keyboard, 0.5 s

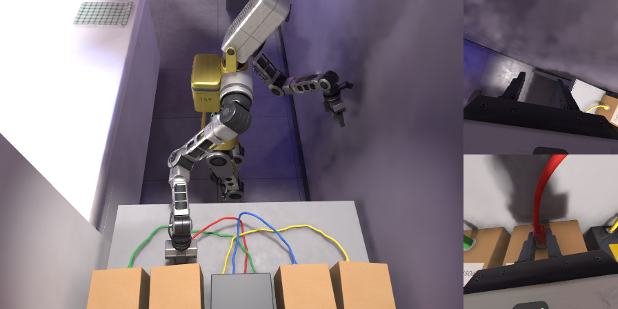R -180 1216 293, -9 88 -46, 99 15 8, 21. L 475 1092 892, 40 88 -25, 16 -33 -93, 60. Base. Camera 1272, 1 84 55, 100 -1 0

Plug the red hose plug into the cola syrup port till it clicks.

R> z58
